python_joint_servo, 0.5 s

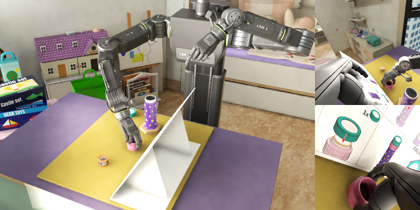R joints 80 33 -103 74 105 -36 -29, 602 -105 29, 0 0 -100, 50 86 0, 51, tips 13 7 105, 20 72 105, 5 71 105, -8 34 53, -18 33 48. L joints 110 55 -79 117 97 -65 67, 464 87 386, -11 -49 -87, -98 20 1, 38, tips 12 -5 105, 13 -74 105, 5 -37 62, -9 -34 55, -19 -33 49. Torso joints 699. Base. Camera 1560 408 868, -79 -33 -52, -39 92 0
right.servo_j([1.400, 0.582, -1.791, 1.287, 1.827, -0.631, -0.508])
right.gripper.move(0.051)
right.move_thumb(0.013, 0.007, 0.105)
right.move_index(0.020, 0.072, 0.105)
right.move_middle(0.005, 0.071, 0.105)
right.move_ring(-0.008, 0.034, 0.053)
right.move_little(-0.018, 0.033, 0.048)
left.servo_j([1.925, 0.953, -1.385, 2.040, 1.689, -1.142, 1.168])
left.gripper.move(0.038)
left.move_thumb(0.012, -0.005, 0.105)
left.move_index(0.013, -0.074, 0.105)
left.move_middle(0.005, -0.037, 0.062)
left.move_ring(-0.009, -0.034, 0.055)
left.move_little(-0.019, -0.033, 0.049)
torso.move(0.699)
base.move(0.000, 0.000, 0.000)

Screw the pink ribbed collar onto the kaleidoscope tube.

right.servo_j([1.468, 0.620, -1.776, 1.356, 1.836, -0.695, -0.487])
right.gripper.move(0.037)
right.move_thumb(0.014, 0.023, 0.103)
right.move_index(0.019, 0.062, 0.105)
right.move_middle(0.005, 0.062, 0.104)
right.move_ring(-0.008, 0.034, 0.049)
right.move_little(-0.017, 0.033, 0.045)
left.servo_j([1.925, 0.954, -1.385, 2.041, 1.689, -1.142, 1.168])
left.move_thumb(0.013, -0.004, 0.105)
left.move_ring(-0.009, -0.034, 0.056)
left.move_little(-0.018, -0.033, 0.049)
